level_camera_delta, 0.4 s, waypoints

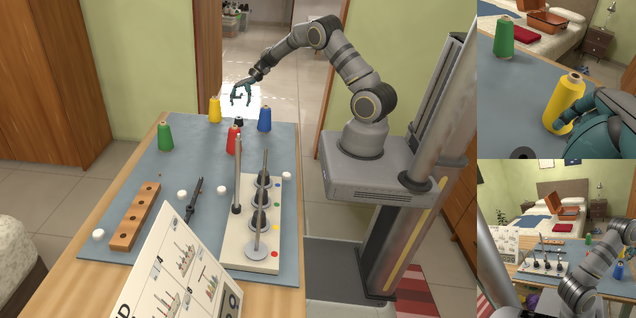R 21 568 1155, -5 88 -48, -99 0 10, 31, tips 13 10 105, 13 69 105, 6 37 62. Base. Camera 662, 2 59 81, 100 -3 0

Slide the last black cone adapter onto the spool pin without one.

R498537482500503500499t500501500i500499500m500500499 B500500500
